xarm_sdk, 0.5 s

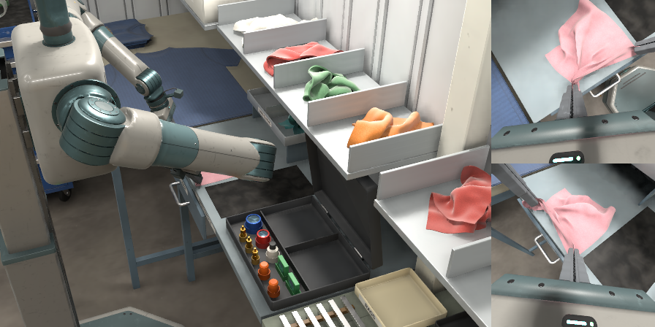R 391 238 26, 41 41 -82, 71 -71 0, 2. L 394 435 28, 31 -15 -94, -43 -90 0, 3. Base. Camera 7 -1286 1191, 28 77 -58, 94 -35 -2
right.set_servo_cartesian([390.6, 238.4, 25.7, -179.9, -35.4, 44.9])
right.set_gripper_position(11)
left.set_servo_cartesian([394.1, 434.9, 28.2, 179.8, -20.3, -25.2])
left.set_gripper_position(18)
base.move(0.0, 0.0, 0.0)

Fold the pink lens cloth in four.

right.set_servo_cartesian([389.7, 237.6, 24.9, -180.0, -35.1, 44.9])
right.set_gripper_position(0)
left.set_servo_cartesian([392.8, 435.7, 26.0, 179.7, -20.3, -24.7])
left.set_gripper_position(264)
base.move(0.1, 0.0, 0.0)
